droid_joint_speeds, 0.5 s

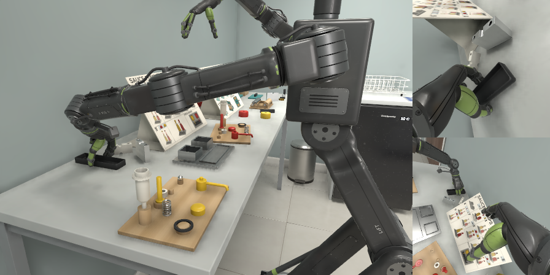R joints 126 59 -87 102 108 -82 14, 441 -222 413, 0 0 -100, 82 57 0, 96, tips 15 -12 123, 21 106 124, 4 106 125, -13 107 122, -28 104 102. L joints 75 15 -86 26 124 -59 -104, 675 134 21, 34 -2 -94, 6 100 0, 61, tips 15 -9 124, 24 -84 125, 6 -85 125, -10 -40 66, -22 -39 60. Torso joints 456. Base. Camera 90 856 372, 28 -91 -31, -96 -29 0

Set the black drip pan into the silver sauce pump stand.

[0.00, 0.00, 0.00, 0.00, 0.00, 0.00, 0.00, 0.00, 0.000, 0.000, 0.000, 0.000, 0.000, 0.000, 0.000, 0.000, 0.000, 0.000, 0.000, 0.000, 0.000, 0.000, 0.000, 0.00, 0.00, 0.00, -0.01, 0.00, 0.00, 0.00, 0.49, -0.001, -0.013, 0.000, 0.000, 0.010, 0.000, 0.000, 0.010, 0.000, 0.000, 0.000, 0.000, 0.000, 0.000, 0.000, 0.000, 0.000, 0.000, 0.000]
